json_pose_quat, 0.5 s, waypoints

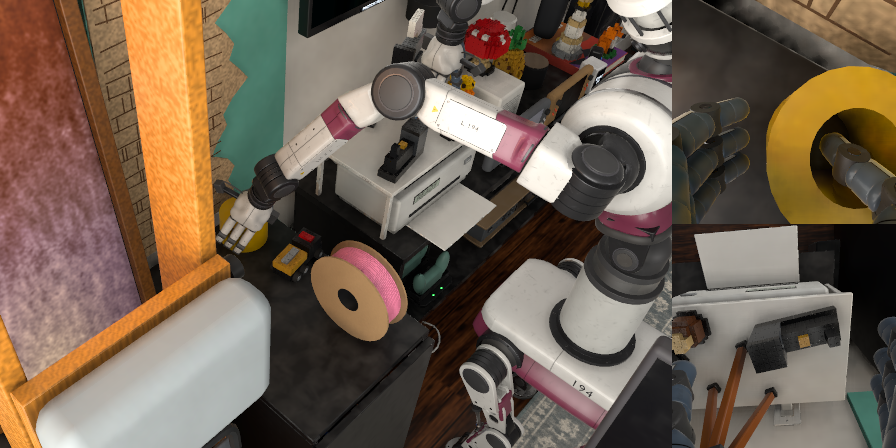R 527 61 325, 0 0 -100, 0 100 0, 126, tips 0 -75 145, 23 74 147, 0 74 147, -23 74 147. L 725 470 53, 41 11 -90, 39 -92 7, 51, tips 0 36 145, 23 -33 147, 0 -33 147, -23 -33 147. Camera -121 1204 1206, 43 -56 -71, -74 -67 8
{"right": {"position": [0.527, 0.061, 0.325], "rotation": [0.000, 0.000, 1.000, 0.000], "gripper": 0.126, "thumb": [0.000, -0.075, 0.145], "index": [0.023, 0.074, 0.147], "middle": [0.000, 0.074, 0.147], "ring": [-0.023, 0.074, 0.147]}, "left": {"position": [0.725, 0.470, 0.053], "rotation": [0.011, -0.954, -0.202, -0.220], "gripper": 0.051, "thumb": [0.000, 0.036, 0.145], "index": [0.023, -0.033, 0.147], "middle": [0.000, -0.033, 0.147], "ring": [-0.023, -0.033, 0.147]}}

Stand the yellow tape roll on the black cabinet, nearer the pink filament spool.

{"left": {"gripper": 0.035, "thumb": [0.000, 0.027, 0.145], "index": [0.023, -0.024, 0.147], "middle": [0.000, -0.024, 0.147], "ring": [-0.023, -0.024, 0.147]}}
